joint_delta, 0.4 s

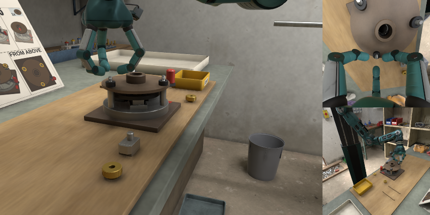R joints -50 30 80 -39 -96 -113, 441 318 114, 0 0 -100, -90 44 0, 33, tips 0 -27 137, 20 12 136, -20 12 136. Torso joints 796. Base. Camera 21 681 237, 58 -74 -34, -78 -62 2

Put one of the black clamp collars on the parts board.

R500493471502528522499t500503499i500500500m500500500 B500500500
